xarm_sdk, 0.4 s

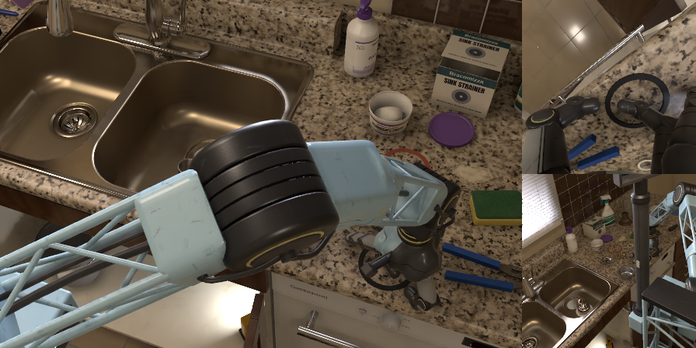R 575 579 915, 0 0 -100, -77 64 0, 25, tips 0 -26 158, 30 125 157, 0 23 160, -30 125 157. Camera 588 -57 2028, -25 56 -79, 93 36 -4
arm.set_servo_cartesian([575.2, 578.6, 914.5, -179.9, 0.0, -130.1])
arm.set_gripper_position(142)
arm.move_thumb(0.0, -25.8, 158.0)
arm.move_index(30.3, 125.0, 156.5)
arm.move_middle(0.0, 22.9, 159.9)
arm.move_ring(-30.3, 125.0, 156.6)

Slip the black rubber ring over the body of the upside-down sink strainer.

arm.set_servo_cartesian([575.3, 578.9, 914.2, -179.9, 0.0, -130.1])
arm.set_gripper_position(116)
arm.move_thumb(0.0, -22.2, 157.9)
arm.move_index(30.3, 125.1, 156.5)
arm.move_middle(0.0, 19.7, 159.9)
arm.move_ring(-30.3, 125.0, 156.5)
